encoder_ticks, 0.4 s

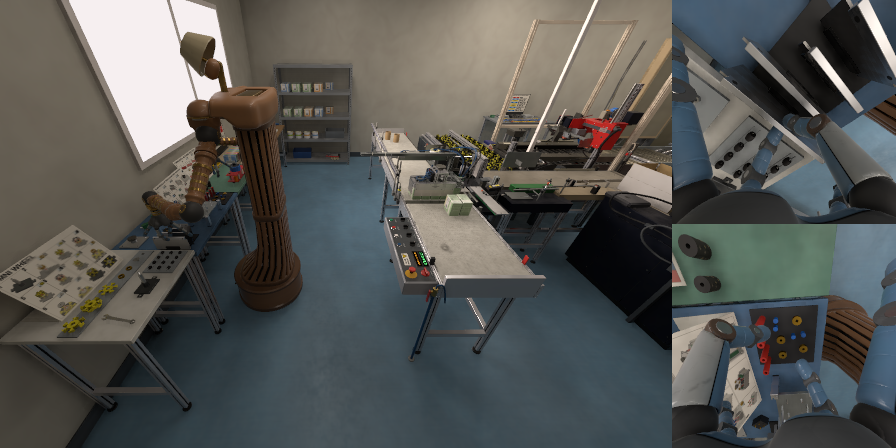R joints 99 55 -110 132 51 -100 -95, 418 -383 199, 0 0 -100, -66 75 0, 60, tips 0 -40 178, 146 0 157, 0 40 179, -146 0 157. L joints 93 55 -117 120 46 -89 126, 453 384 108, 0 2 -100, -1 -100 -2, 6, tips 0 11 180, 145 0 158, 0 -14 180, -146 0 157. Torso joints 548. Base. Camera -602 1650 1101, -1 -82 -58, -100 1 0
3171,2671,795,3548,2632,911,965,60,0,-40,178,146,0,157,0,40,179,-146,0,157,3105,2672,721,3410,2571,1041,3479,6,0,11,180,145,0,158,0,-14,180,-146,0,157,548,0,0,2048

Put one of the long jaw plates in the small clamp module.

3172,2671,795,3548,2632,912,965,60,0,-40,178,146,0,157,0,40,178,-146,0,157,3104,2680,742,3436,2587,1015,3486,0,0,-15,160,133,0,168,0,25,148,-134,0,167,548,0,0,2048
